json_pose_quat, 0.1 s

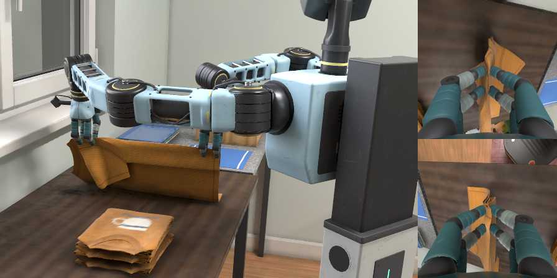R 382 91 172, 19 -19 -96, -68 68 -27, 0, tips 18 -7 131, 19 10 131, -19 10 132, -19 -7 131. L 635 342 172, 19 -20 -96, 68 -68 27, 1, tips 19 9 131, 19 -9 130, -19 -11 128, -19 7 128. Base. Camera -834 1040 602, 77 -59 -25, -60 -80 6
{"right": {"position": [0.382, 0.091, 0.172], "rotation": [0.052, -0.379, 0.915, -0.125], "gripper": 0.000, "thumb": [0.018, -0.007, 0.131], "index": [0.019, 0.010, 0.131], "middle": [-0.019, 0.010, 0.132], "ring": [-0.019, -0.007, 0.131]}, "left": {"position": [0.635, 0.342, 0.172], "rotation": [0.129, 0.916, 0.376, 0.050], "gripper": 0.001, "thumb": [0.019, 0.009, 0.131], "index": [0.019, -0.009, 0.130], "middle": [-0.019, -0.011, 0.128], "ring": [-0.019, 0.007, 0.128]}, "base": [0.000, 0.000, 0.000]}

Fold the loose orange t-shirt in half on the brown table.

{"right": {"position": [0.393, 0.077, 0.199], "rotation": [0.071, -0.392, 0.903, -0.162], "thumb": [0.018, 0.016, 0.117], "index": [0.019, -0.024, 0.109], "middle": [-0.019, -0.025, 0.108], "ring": [-0.019, 0.026, 0.108]}, "left": {"position": [0.635, 0.336, 0.199], "rotation": [0.165, 0.903, 0.390, 0.066], "gripper": 0.000, "thumb": [0.019, -0.014, 0.118], "index": [0.019, 0.023, 0.109], "middle": [-0.019, 0.013, 0.115], "ring": [-0.019, -0.017, 0.112]}}
